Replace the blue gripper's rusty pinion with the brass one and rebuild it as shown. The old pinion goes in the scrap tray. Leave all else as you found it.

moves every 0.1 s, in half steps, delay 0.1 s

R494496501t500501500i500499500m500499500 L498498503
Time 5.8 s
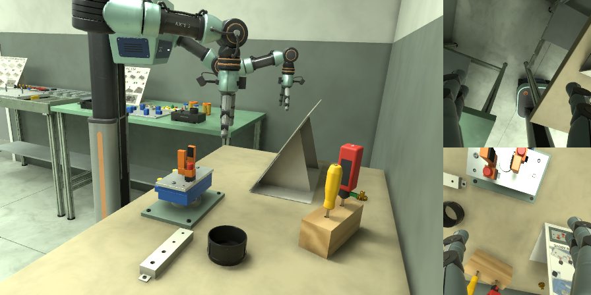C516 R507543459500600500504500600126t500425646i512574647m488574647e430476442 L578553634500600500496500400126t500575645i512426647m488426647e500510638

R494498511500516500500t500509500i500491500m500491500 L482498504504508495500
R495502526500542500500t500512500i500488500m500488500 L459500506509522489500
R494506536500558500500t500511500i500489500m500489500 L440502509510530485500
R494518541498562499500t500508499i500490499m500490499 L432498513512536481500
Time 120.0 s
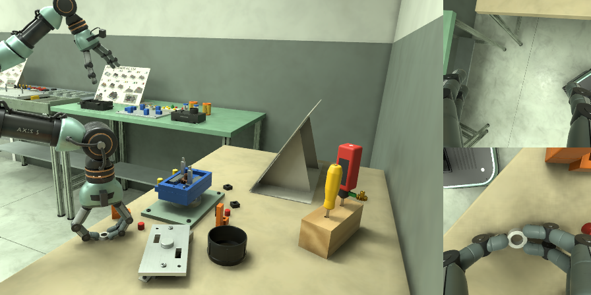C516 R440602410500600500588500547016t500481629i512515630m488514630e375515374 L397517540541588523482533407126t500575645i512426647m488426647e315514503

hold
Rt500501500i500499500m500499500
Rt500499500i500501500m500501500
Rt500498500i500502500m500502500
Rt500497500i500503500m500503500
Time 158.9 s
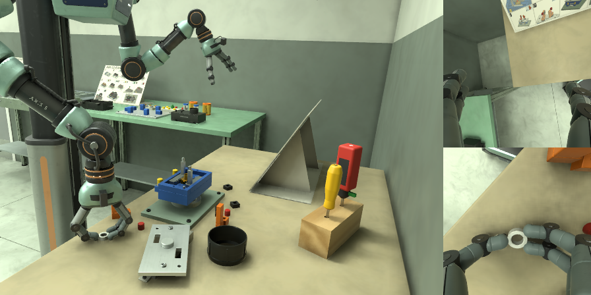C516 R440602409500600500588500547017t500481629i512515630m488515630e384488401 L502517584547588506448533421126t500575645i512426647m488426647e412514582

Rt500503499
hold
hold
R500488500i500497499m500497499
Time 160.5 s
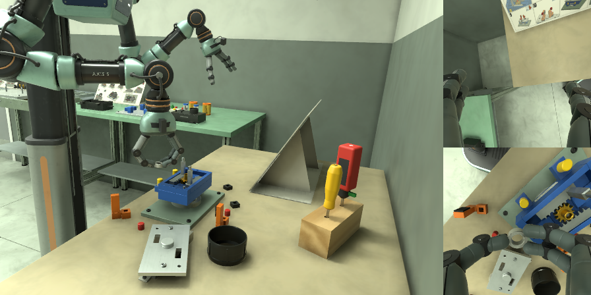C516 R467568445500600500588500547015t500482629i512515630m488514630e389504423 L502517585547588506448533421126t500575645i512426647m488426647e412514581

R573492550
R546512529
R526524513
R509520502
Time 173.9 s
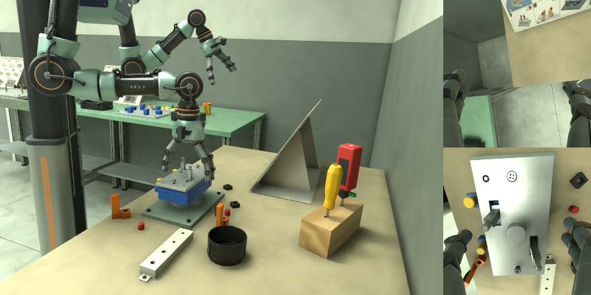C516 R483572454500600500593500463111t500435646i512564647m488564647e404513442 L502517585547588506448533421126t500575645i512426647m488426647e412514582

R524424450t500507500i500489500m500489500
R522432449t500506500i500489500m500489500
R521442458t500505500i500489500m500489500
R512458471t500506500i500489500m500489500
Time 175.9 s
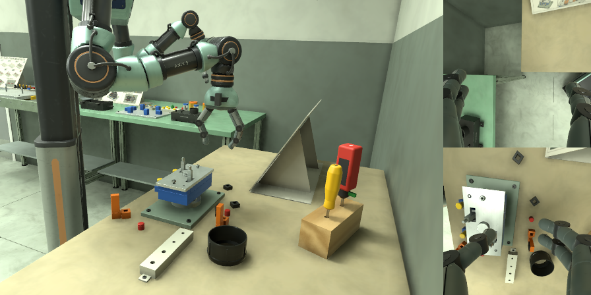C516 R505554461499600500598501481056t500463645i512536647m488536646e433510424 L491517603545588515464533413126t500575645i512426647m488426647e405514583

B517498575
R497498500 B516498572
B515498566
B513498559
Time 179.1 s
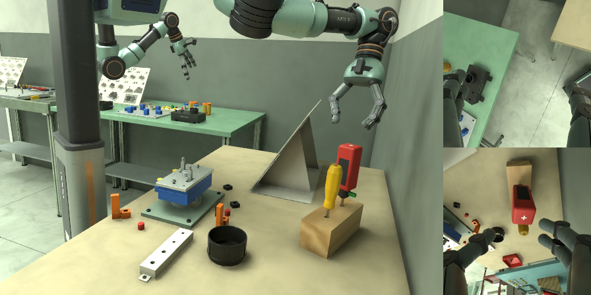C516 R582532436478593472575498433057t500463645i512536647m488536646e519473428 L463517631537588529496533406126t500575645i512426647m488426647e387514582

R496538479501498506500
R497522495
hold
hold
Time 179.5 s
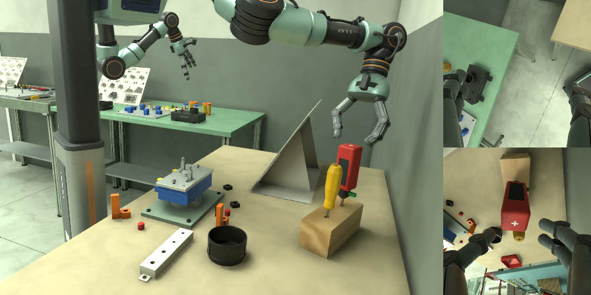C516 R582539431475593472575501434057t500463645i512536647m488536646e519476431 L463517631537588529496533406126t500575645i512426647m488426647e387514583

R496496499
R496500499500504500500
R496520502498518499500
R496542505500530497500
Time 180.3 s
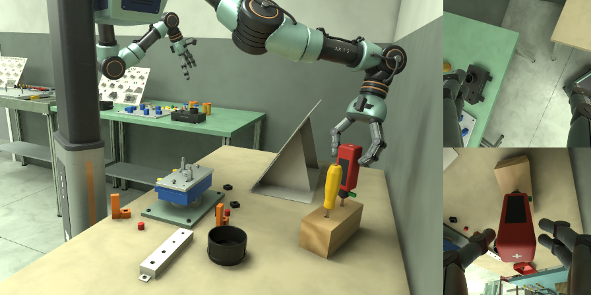C516 R582553432472593476564500423057t500463645i512536647m488536646e521481439 L463517631537588529496533406126t500575645i512426647m488426647e387514582

R496536499
R497528500
R497514500
hold
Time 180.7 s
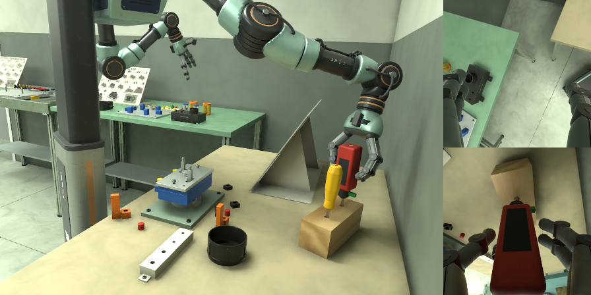C516 R582561432472593476564499423057t500463645i512536647m488536646e522483444 L463517631537588529496533406126t500575645i512426647m488426647e387514582

hold
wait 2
R496496499
hold
hold
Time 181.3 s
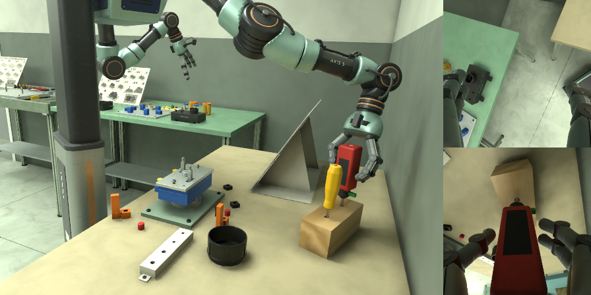C516 R582561432472593476564499423057t500463645i512536647m488536646e522483444 L463517631537588529496533406126t500575645i512426647m488426647e387514582

hold
Rt500508500i500492500m500492500
Rt500512500i500488500m500488500
Rt500512500i500488500m500488500
Rt500502500i500499500m500499500
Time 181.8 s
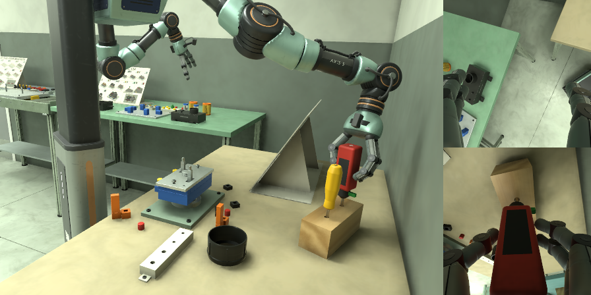C516 R582561432472593476564499423042t500470646i512529647m488529647e522483444 L463517631537588529496533406126t500575645i512426647m488426647e387514582

Rt500508497i500494498m500494498
Rt500520492i500485495m500485495
Rt500530487i500476492m500476492
hold
Rt500529488i500476492m500476492
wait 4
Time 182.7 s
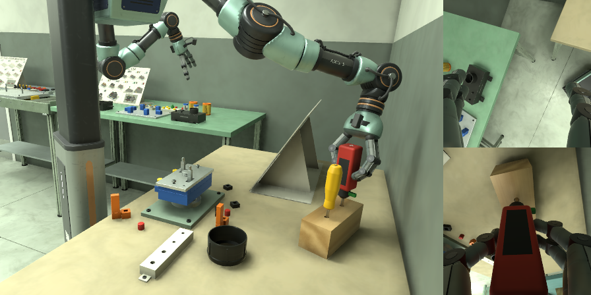C516 R582561432472593476564499423036t500474644i512527646m488527646e522483444 L463517631537588529496533406126t500575645i512426647m488426647e387514583

R496494502
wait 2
R496470502
R496448502
R497438500
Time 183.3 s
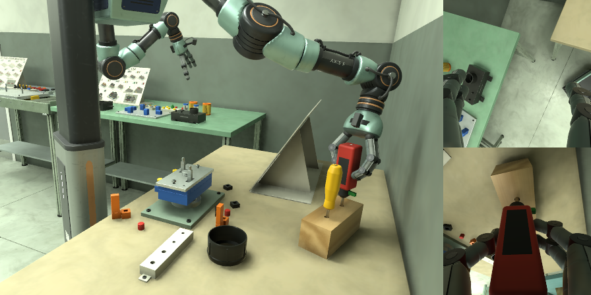C516 R582559432472593476564499423036t500474644i512527646m488527646e521483443 L463517631537588529496533406126t500575645i512426647m488426647e387514583

R496436502
R496436502
R498436503500496497500
R502434520495478491500
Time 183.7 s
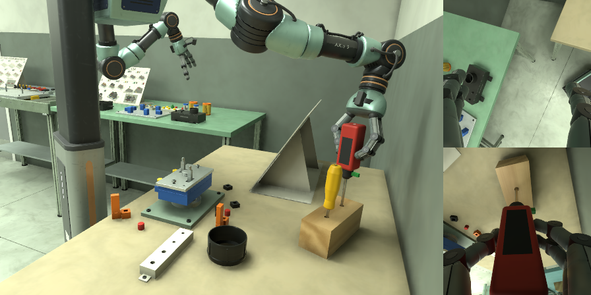C516 R582547432472593475564499423036t500474644i512527646m488527646e520479435 L463517631537588529496533406126t500575645i512426647m488426647e387514583

R502432540491458483500
R502426562489442481500
R501420580488430483500
R502416595488422486500
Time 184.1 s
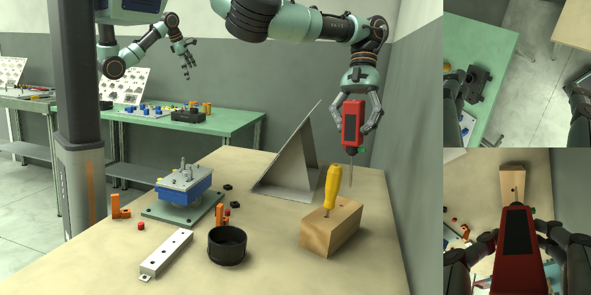C516 R583533439491593465582487444036t500474644i512527646m488527646e516475427 L463517631537588529496533406126t500575645i512426647m488426647e387514583

R501418600488420486500
R498422600487422487500
R495426600489424489500
R491430605489422489500
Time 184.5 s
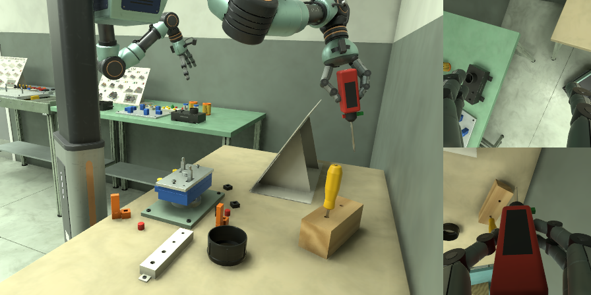C516 R585516460524589460597474500036t500474644i512527646m488527646e515477428 L463517632537588529496533406126t500575645i512426647m488426647e387514582

R488434605490424490500
R485438610490424490500
R481440615490422490500
R475448615492422491500
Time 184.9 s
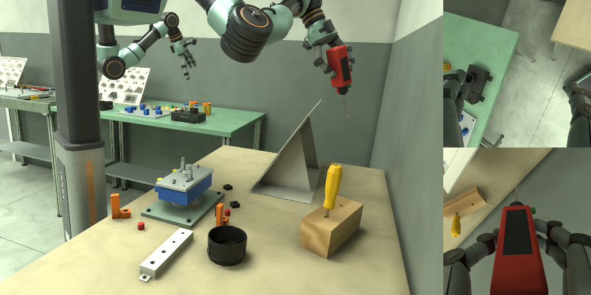C516 R584503483550583475578469554036t500474644i512527646m488526646e515487438 L463517631537588529496533406126t500575645i512426647m488426647e387514582

R473454616492420491500
R466460618493420492500
R460466619493420492500
R456478618495420493500
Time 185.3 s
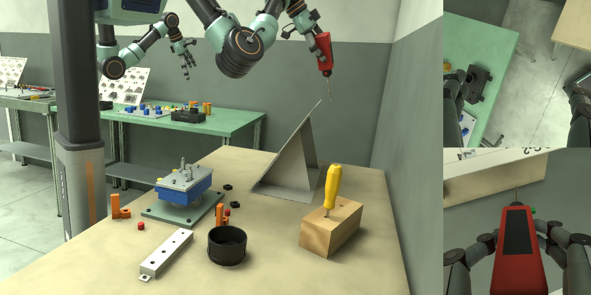C516 R579493510562579504533470590036t500474644i512527646m488526646e512497454 L463517631537588529496533406126t500575645i512426647m488426647e387514582

R452488620495418496500
R446498618494418498500
R440512613493420499500
R436526607493420502500
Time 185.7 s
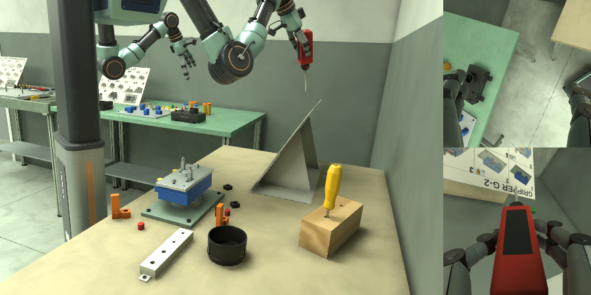C516 R569491536552578535475474593036t500474644i512527646m488526646e507503472 L463517631537588529496533406126t500575645i512426647m488426647e387514582

R434538601492418504500
R434552591491422505500
R434568581490428510500
R441578566489448511500
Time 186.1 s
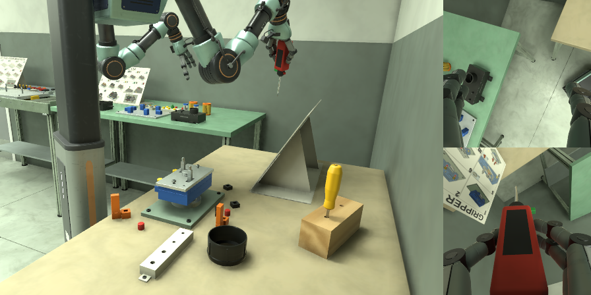C516 R554502561518583553424478561036t500474644i512527646m488526646e497506492 L463517632537588529496533406126t500575645i512426647m488426647e387514582

R454576545489476511500
R467564525490494510500
R483550509491498508500
R493530499493498505500
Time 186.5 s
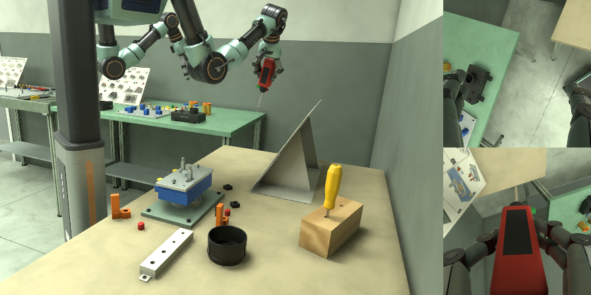C516 R545516570503587549416476549036t500474644i512527646m488526646e490507499 L463517632537588529496533406126t500575645i512426647m488426647e387514582

R497512498498500503500
hold
hold
hold
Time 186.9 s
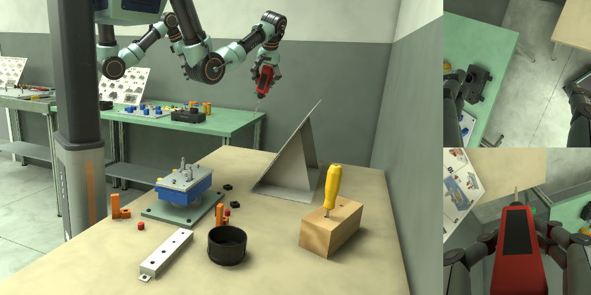C516 R544521570500589546417475549036t500474644i512527646m488526646e489507500 L463517632537588529496533406126t500575645i512426647m488426647e387514582

hold
hold
R501496496
hold
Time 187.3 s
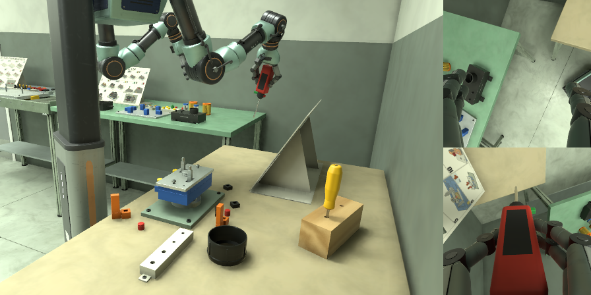C516 R544521570500589546417475549036t500474644i512527646m488526646e489507500 L463517632537588529496533406126t500575645i512426647m488426647e387514582

hold
R498496496
hold
B499501499
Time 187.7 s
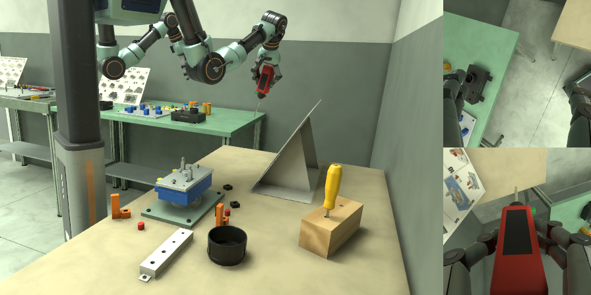C516 R544521570500589546417475549036t500474644i512527646m488526646e489507499 L463517632537588529496533406126t500575645i512426647m488426647e387514582

B492504490
B481509475
B469515460
B458522446
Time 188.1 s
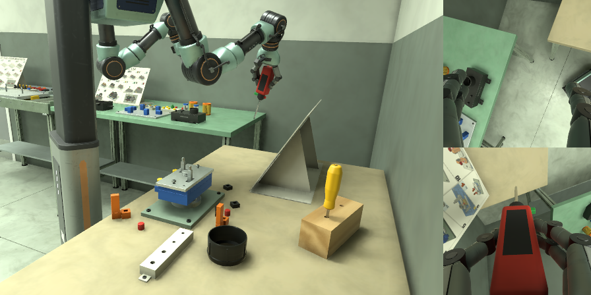C516 R543522563502589546419474553036t500474644i512527646m488526646e485507496 L465517628538589527491533406126t500575645i512426647m488426647e386514582

B452526437
B448528431
B448528431
Rt500528489 B452526436
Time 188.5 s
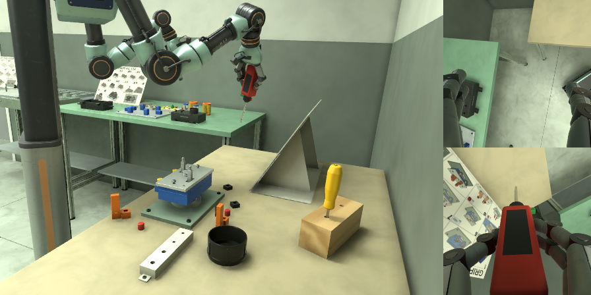C516 R525521532511588545431475567036t500474644i512527646m488526646e459507480 L461516612543588520474533409126t500575645i512426647m488426647e377514583

B459522445
B467518456
B479511472
B491505488
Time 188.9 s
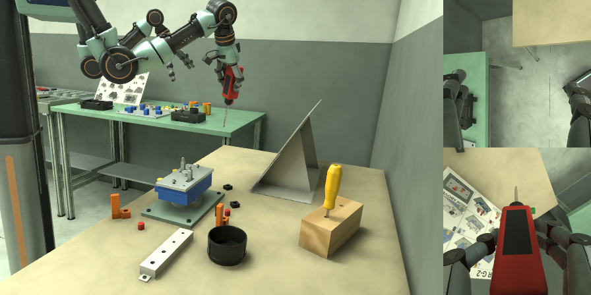C516 R508521512519589543442475578036t500474644i512526646m488526646e431507469 L457516601546588513460533415126t500575645i512426647m488426647e369514585

hold
hold
hold
hold
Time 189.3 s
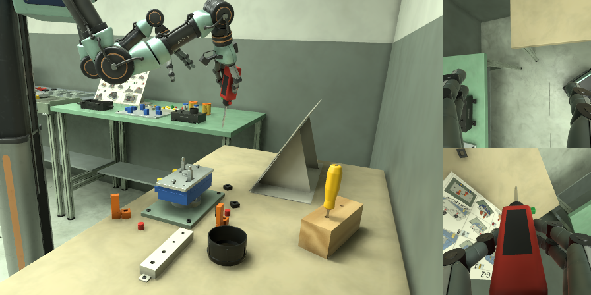C516 R510522512518589542443475578036t500474644i512526646m488526646e430507469 L459517601545588512459533415126t500575645i512426647m488426647e369514585

hold
hold
hold
hold
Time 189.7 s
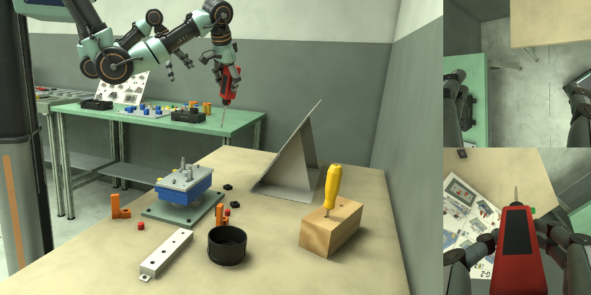C516 R508521512519589543443475578036t500474644i512526646m488526646e430507468 L457517601545588513459533415126t500575645i512426647m488426647e369514585

hold
R499496507 L521504473491510493500
R496494512500498500500 L541508448482522484500
R495494509 L555512434474530477500
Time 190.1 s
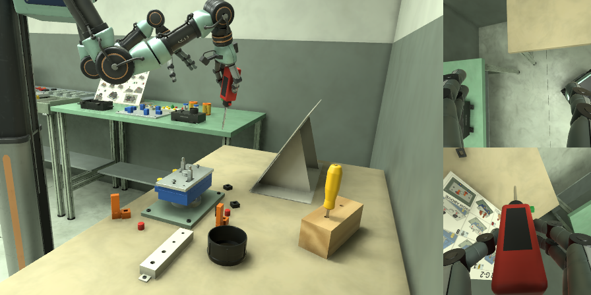C516 R509521513518589543442474578036t500473645i512526646m488526646e430507469 L461518597549587506456531416126t500575645i512426647m488426647e369514584

L565514427469536475500
L573516420461540475500
L575518421460540476500
L573516423459540478500
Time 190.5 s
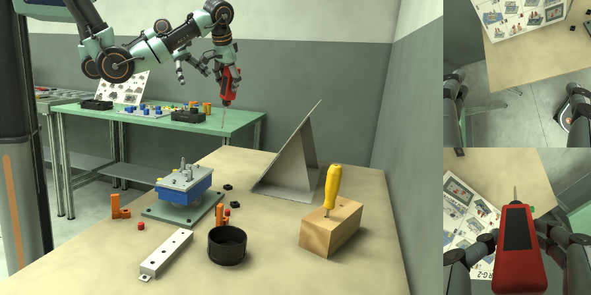C516 R509521514518589543442475577036t500473645i512526646m488526646e430506471 L476521580560575472439520424126t500575645i512426647m488426647e371514582

R497496498 L573516423458540479500
L575516421456540481500
L575516421458538482500
L567514431461534488500
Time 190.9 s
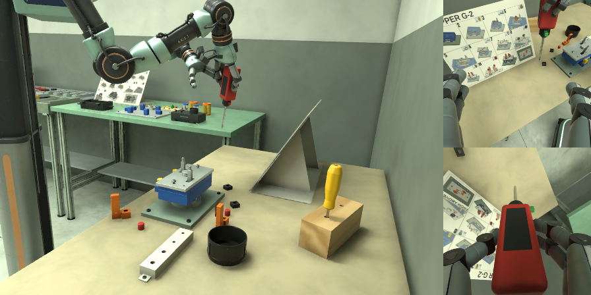C516 R509521514518589542442475577036t500473645i512526646m488526646e430506471 L492525563555553435420508440126t500575645i512426647m488426647e383512581

L558512439466530491500
L554510441472526493500
L554508441484514495500
L553506440492506497500
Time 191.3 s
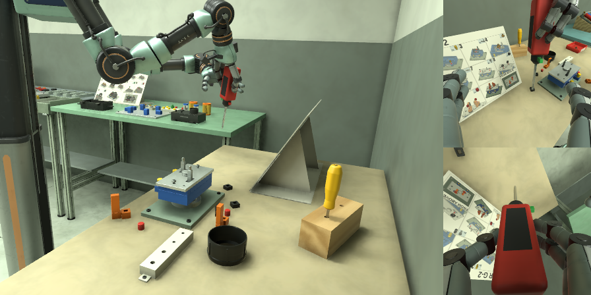C516 R509521514518589542442475577036t500473645i512526646m488526646e430507471 L505527549541532415410501457126t500575645i512426647m488426647e402506579

L537506453
L522502469
L508500486
hold
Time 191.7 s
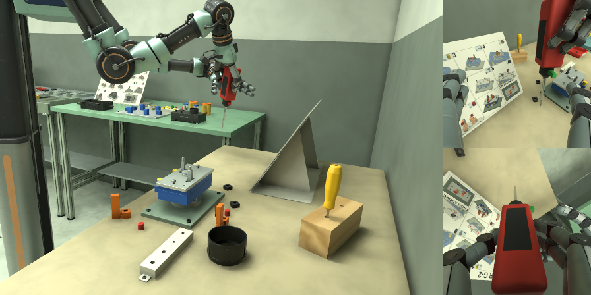C516 R509521513518589543442474577036t500473645i512526646m488526646e430507471 L513529540540530414409501458126t500575645i512426647m488426647e412500574

hold
hold
L505504487
L514510476
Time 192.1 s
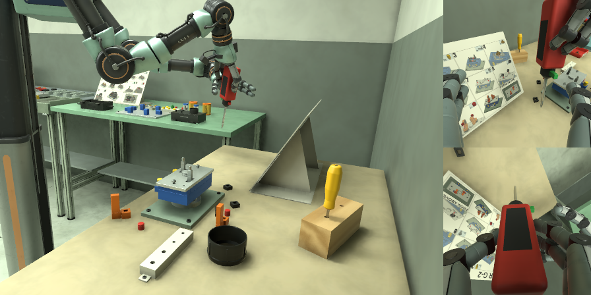C516 R509521514518589543442475577036t500473645i512526646m488526646e430507470 L514529540541531414409501458126t500575645i512426647m488426647e412500574

L517508472502500501500
L514506476
L510504480
L508504483
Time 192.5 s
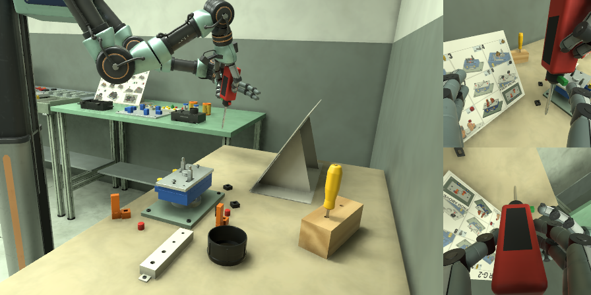C516 R509521513518589543442475577036t500473645i512526646m488526646e430507470 L518531534540531414409501458126t500575645i512426647m488426647e416497572

L507502485
L504500488
L492494504
L477488526500498500500
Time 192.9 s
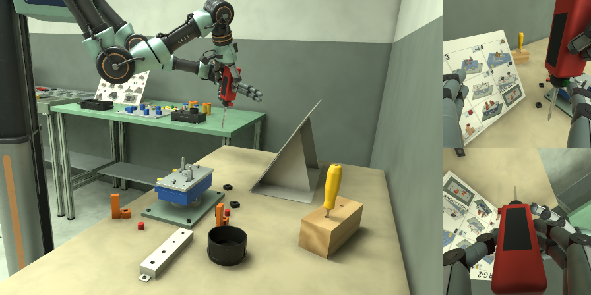C516 R509521514518589542442475577036t500473645i512526646m488526646e430507471 L519532532540531414409501458126t500576645i512426647m488426647e419495571

L470488535
L474488530
L482492519
hold
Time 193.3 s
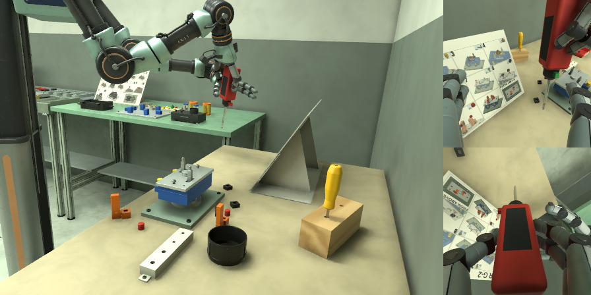C516 R508521514518589543442475577036t500473645i512526646m488526646e430507471 L515530538541532414410501457126t500575645i512426647m488426647e413499572

hold
hold
hold
hold
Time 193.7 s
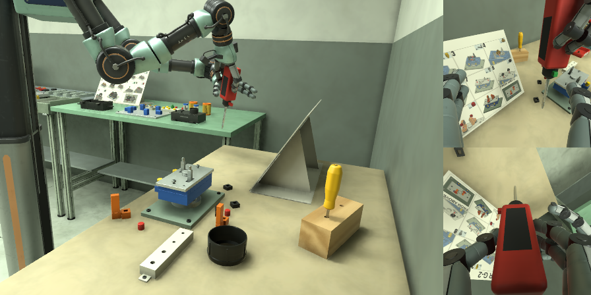C516 R509521513518589543442474577036t500473645i512526646m488526646e430507470 L515530539541531414410501457126t500575645i512426647m488426647e413499573

L496496499
L494496498
hold
hold
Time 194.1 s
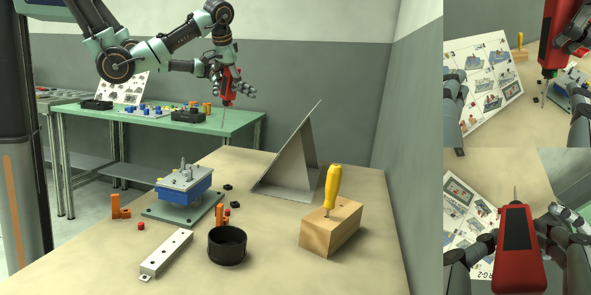C516 R509521514518589543442475577036t500473645i512526646m488526646e430507470 L514530538541531414410501457126t500575645i512426647m488426647e413500573

L497496500
R497496500
R490494487498506499500
R475488460497516498500
R459492432494530498500
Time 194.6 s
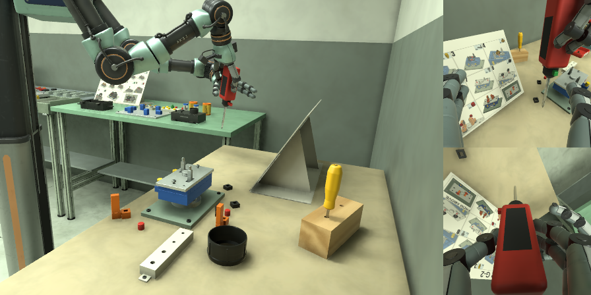C516 R508521512520589541444475579036t500473645i512526646m488526646e429507470 L514530539541531414410501457126t500575645i512426647m488426647e413500573

R446506407492544497500
R442516393491552498500
R441518390490554500500
R444516390487554500500
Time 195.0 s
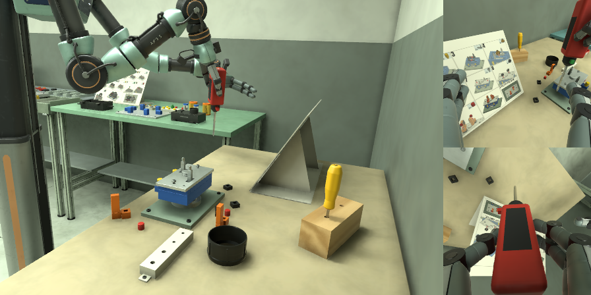C516 R497523491533590527473481594036t500473645i512526646m488526646e416513458 L514530538541531414410501457126t500575645i512426647m488426647e413500573

R446514391487554500500
R447510392489554501500
R448506391490554503500
R450504389489552504500
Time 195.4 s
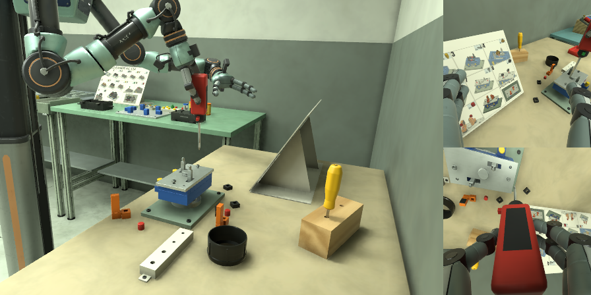C516 R486526467539592505512489599036t500473645i512526646m488526646e403513437 L514530539541531414410501457126t500575645i512426647m488426647e413500573

R453502392491550505500
R460502405492546504500
R466506423493536505500
R475512445496524505500
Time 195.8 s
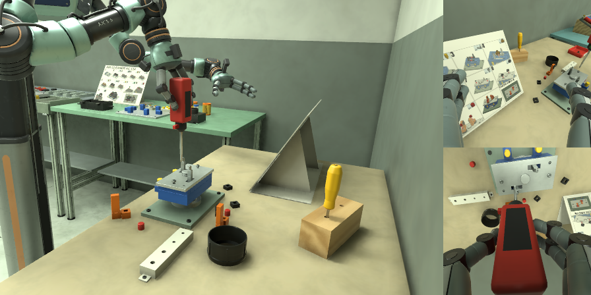C516 R476528443534593485548497588036t500473645i512526646m488526646e401493399 L514530538541531414410501457126t500575645i512426647m488426647e413499573

R483518469
R491520488
R494518498
R496512502
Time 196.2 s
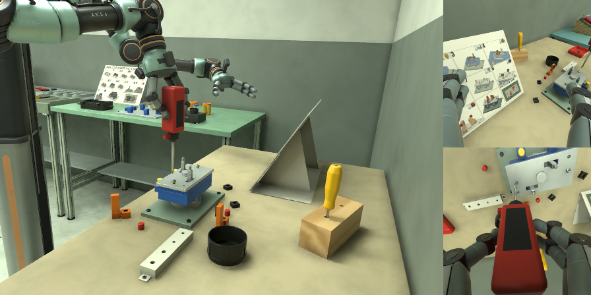C516 R475532439532593483552498585036t500473645i512526646m488526646e401486392 L514530538541531414410501457126t500575645i512426647m488426647e413499573

hold
hold
hold
R498500503498500499500
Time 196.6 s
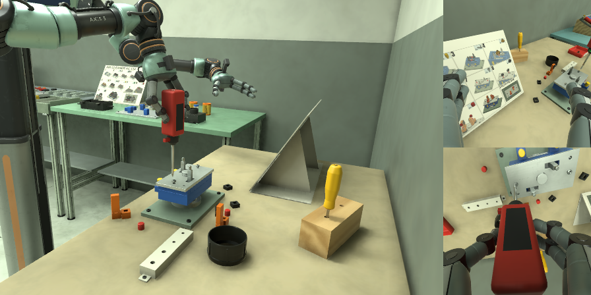C516 R474534439532593483552498586036t500473645i512526646m488526646e399488394 L514530538541531414410501457126t500575645i512426647m488426647e413499573

R498504506
R499506507
R498508506
R498510503
